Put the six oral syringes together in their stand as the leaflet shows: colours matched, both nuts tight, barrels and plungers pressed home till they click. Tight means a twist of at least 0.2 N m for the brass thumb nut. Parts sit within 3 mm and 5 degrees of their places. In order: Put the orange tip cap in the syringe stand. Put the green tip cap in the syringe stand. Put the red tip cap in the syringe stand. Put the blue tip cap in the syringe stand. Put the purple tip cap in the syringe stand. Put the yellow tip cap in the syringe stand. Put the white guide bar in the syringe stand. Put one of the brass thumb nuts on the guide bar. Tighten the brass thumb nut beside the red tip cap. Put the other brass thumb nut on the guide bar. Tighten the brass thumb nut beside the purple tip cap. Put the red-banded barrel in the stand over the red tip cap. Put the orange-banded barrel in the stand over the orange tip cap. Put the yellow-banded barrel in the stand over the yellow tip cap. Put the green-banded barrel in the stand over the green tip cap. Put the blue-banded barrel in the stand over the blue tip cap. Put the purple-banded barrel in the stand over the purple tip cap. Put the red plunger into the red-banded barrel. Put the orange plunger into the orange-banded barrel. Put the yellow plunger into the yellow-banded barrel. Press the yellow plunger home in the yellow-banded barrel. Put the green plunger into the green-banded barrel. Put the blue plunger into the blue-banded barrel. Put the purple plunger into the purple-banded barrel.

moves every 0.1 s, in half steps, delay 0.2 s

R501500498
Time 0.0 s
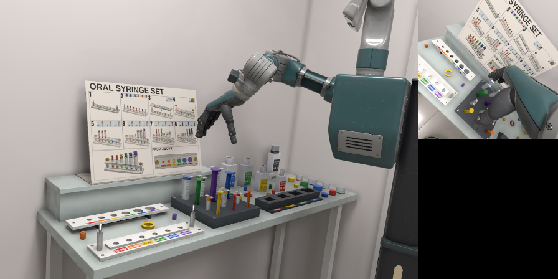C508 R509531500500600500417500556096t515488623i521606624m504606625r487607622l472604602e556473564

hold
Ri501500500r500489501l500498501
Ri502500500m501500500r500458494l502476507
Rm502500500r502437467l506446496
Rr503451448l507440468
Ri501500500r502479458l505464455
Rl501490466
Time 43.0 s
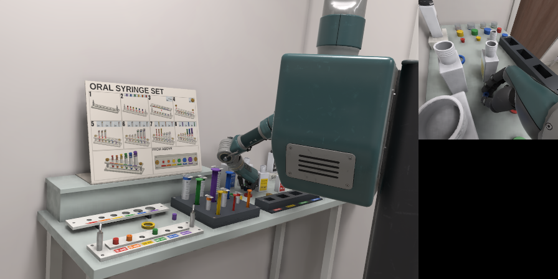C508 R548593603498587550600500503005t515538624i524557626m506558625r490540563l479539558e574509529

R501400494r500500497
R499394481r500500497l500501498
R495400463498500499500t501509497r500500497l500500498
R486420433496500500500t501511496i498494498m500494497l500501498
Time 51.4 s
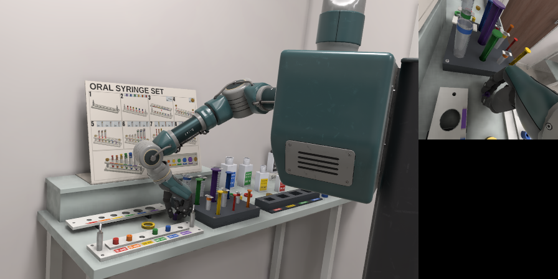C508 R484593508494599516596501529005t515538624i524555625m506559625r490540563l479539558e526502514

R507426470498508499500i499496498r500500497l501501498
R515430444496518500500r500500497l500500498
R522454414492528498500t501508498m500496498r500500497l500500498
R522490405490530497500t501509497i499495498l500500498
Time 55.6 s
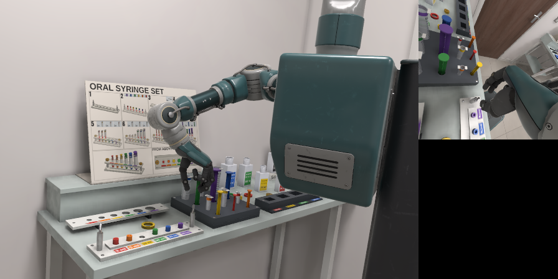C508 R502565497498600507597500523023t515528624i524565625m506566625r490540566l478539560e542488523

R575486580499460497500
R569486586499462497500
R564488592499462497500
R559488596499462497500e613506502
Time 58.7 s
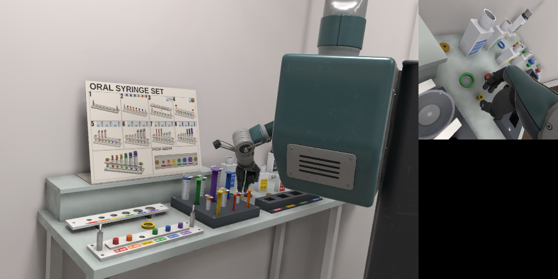C508 R540590570500600500539500592023t515528624i524565625m506565625r490540566l478539560e598497526

R502516496t500504500i500495500m500495500
Rt500504500i500495500m500495500
Ri500494500m500495500
Rt500504500i500494500m500495500
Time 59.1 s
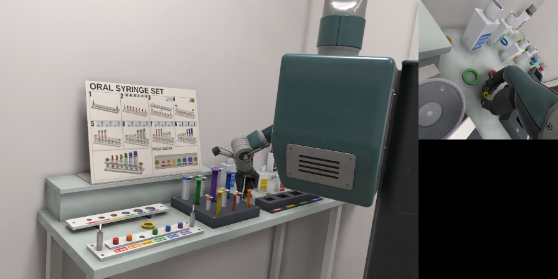C508 R540594570500600500539500592011t515533624i524558626m506559625r490540566l478539560e596498527

Rt500499500i500499499m500495500
R501494498m500497500
R501478498t501506498i499496499m500499499
R500456496t501512497i499494499m500499498r500500497l501500497
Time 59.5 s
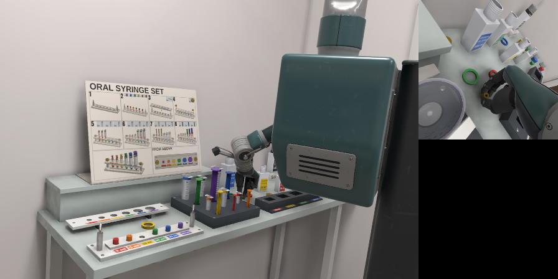C508 R540594570500600500539500592008t514532625i524556625m506554626r490540566l478539560e597498526

R500426496t501509498e541502488
R500402496t501508498i499494498m500497498r500500497
R500390496t502508498m500496498r500500497l501500498
R498390492500498500500t502510497i498494498l501500498
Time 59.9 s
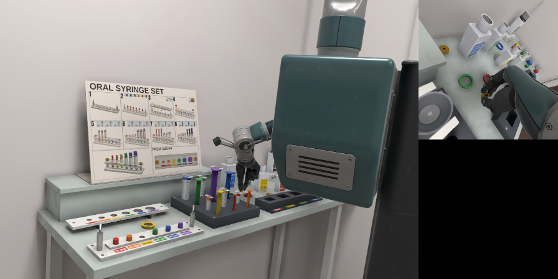C508 R540580569500600500539500592005t514535624i524554626m506556625r490540563l479539557e604498524

R489398471500494500500t502511497i498493498m499495498r500500497l500500498
R477412446501492498500r500500497l500500498
R465438422501488498500i498493497l500500498
R456464405500486500500r500501497l500501498
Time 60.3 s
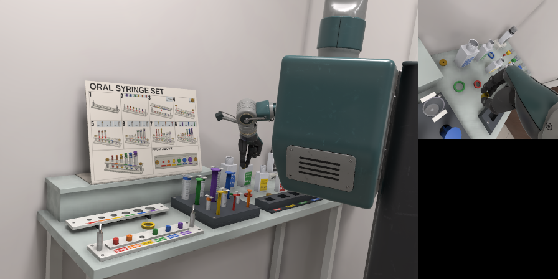C508 R538559564500600500536500593005t514536624i524554626m506555625r490540559l479539554e610498522

R454488397498484499500
R453504394498484499500
R453514394498482499500i498493497r499501499l500501499e455480516
R452516396498482499500
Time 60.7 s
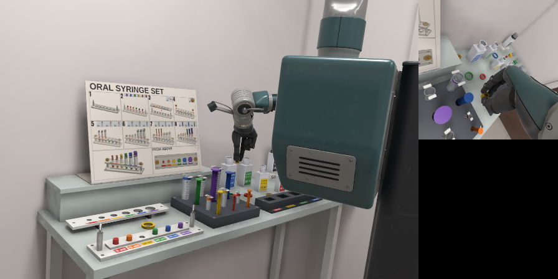C508 R527555541500600501524499597004t514535624i524554626m506555625r490541557l479540552e605496524

R451516398500484500500
R448518399500484500500r500502499l500501499
R445518401498482499500
R442518402498482499500e395486509
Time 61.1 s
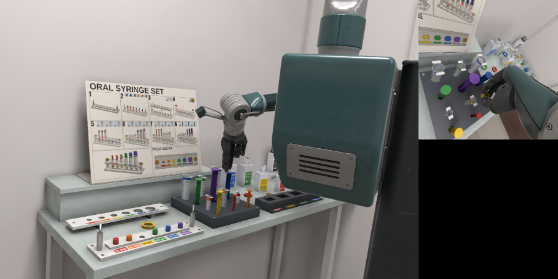C508 R517559520500600501512499599005t514535624i524554625m506555625r490543556l478542551e589492528

R438518405497484501500e387486502
R436516408499484502500
R433518411500482500500
R429518413500482500500
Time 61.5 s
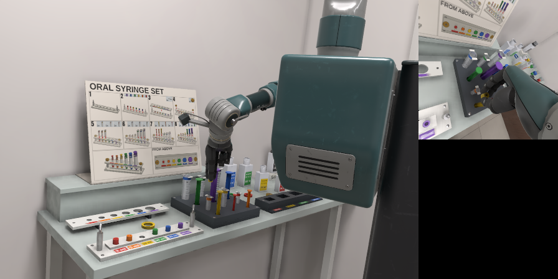C508 R505562503500600500501500600005t514535624i524554625m506555625r490543556l478542551e564489528

R425518416498482499500
R426518418497482501500m500497499
R424522422499482502500
R424526422499482502500
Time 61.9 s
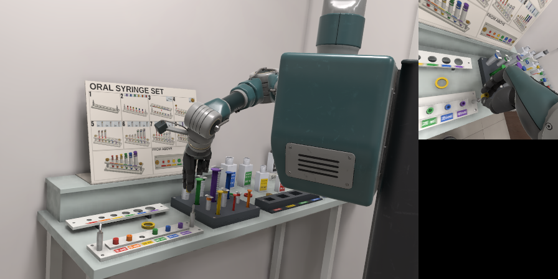C508 R488567483501600500486500599005t514535624i524554625m506555625r490543556l478542551e539492522

R427538426500482500500
R431548430500484500500e422528446
R444562444500488500500
R461570458499490502500
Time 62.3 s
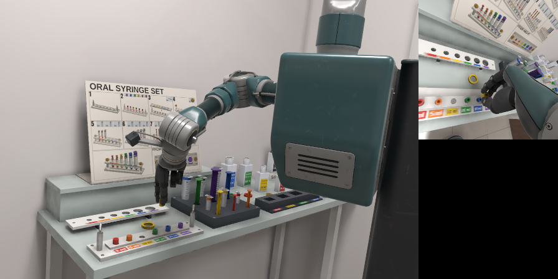C508 R472576468501600500474500597005t514535624i524554625m506555625r490543556l478542551e521497510

R480560478
R493542492
R499520497
R502506496502500501500
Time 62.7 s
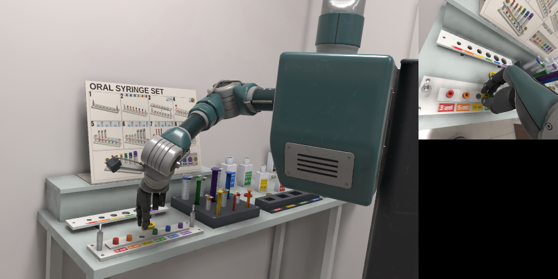C508 R468587464501600500471501596005t514536624i524554625m506555625r490543556l478542551e514505504

hold
Ri498492497
R500500500
R497504501501500503500
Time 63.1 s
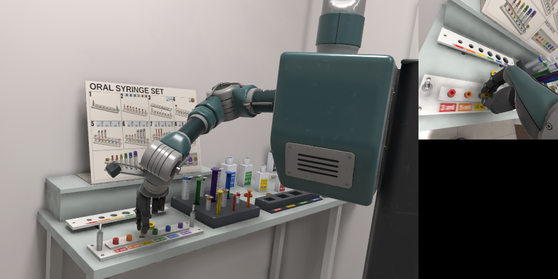C508 R468588464500600500471500596005t514535624i524554625m506555625r490543556l478542551e514505504

R497510501502500505500
R498512499
R499510497
R499510497
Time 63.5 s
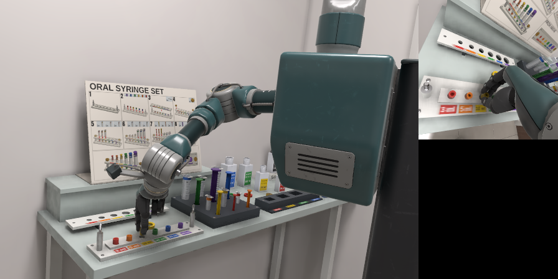C508 R467590465498600501471499596005t514535624i524554625m506555625r490543556l478542551e514506504

R501510498
R501506498
hold
hold
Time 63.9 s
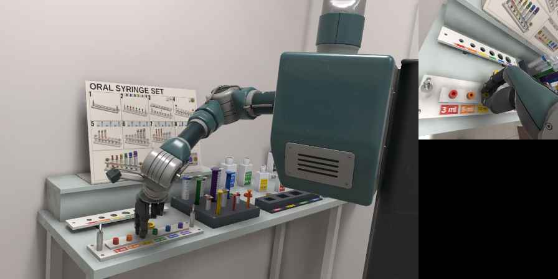C508 R467592465498600501471499596005t514535624i524554625m506555625r490543556l478542551e514507504

Rt501506498i499496498m500498499
Rt500499500i500499500m500499500
Ri500501500m500501500
Rt500499500i500502500m500502500
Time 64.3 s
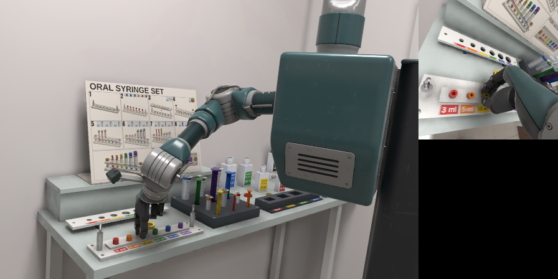C508 R467592465498600501471499596007t514534624i524555626m506555625r490543556l478542551e514507503

Rt500499500i500502500m500503500
Rt500498500i500503500m500503500
Rt501494500i500508500m500507500r500498504l500499503
Rt501496500
